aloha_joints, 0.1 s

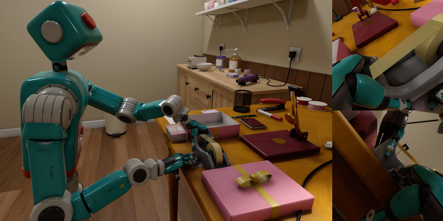R joints 1 21 -7 120 6 -24 14, 401 -135 -22, 70 15 -70, 69 13 71, 63, tips 10 -8 81, 14 70 82, 3 71 83, -8 70 80, -19 69 68. L joints 67 -2 -49 71 28 -66 61, 470 -98 23, 0 -50 -87, -100 0 0, 52, tips 9 0 83, 13 -62 83, 2 -62 83, -9 -62 80, -18 -55 72. Torso joints 193. Camera 224 -643 354, 21 92 -33, 97 -23 -2
[1.169, -0.040, -0.856, 1.231, 0.486, -1.153, 1.072, 0.82, 0.009, 0.000, 0.083, 0.013, -0.062, 0.083, 0.002, -0.062, 0.083, -0.009, -0.062, 0.080, -0.018, -0.055, 0.072, 0.019, 0.364, -0.130, 2.088, 0.108, -0.422, 0.240, 1.00, 0.010, -0.008, 0.081, 0.014, 0.070, 0.082, 0.003, 0.071, 0.083, -0.008, 0.070, 0.080, -0.019, 0.069, 0.068, 0.193]

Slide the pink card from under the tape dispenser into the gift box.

[1.171, -0.039, -0.854, 1.232, 0.489, -1.157, 1.071, 0.59, 0.012, -0.043, 0.074, 0.013, -0.034, 0.078, 0.003, -0.046, 0.080, -0.008, -0.054, 0.080, -0.018, -0.055, 0.072, 0.014, 0.361, -0.131, 2.087, 0.105, -0.419, 0.239, 1.00, 0.010, -0.008, 0.081, 0.014, 0.068, 0.083, 0.003, 0.068, 0.083, -0.008, 0.070, 0.080, -0.019, 0.069, 0.068, 0.193]
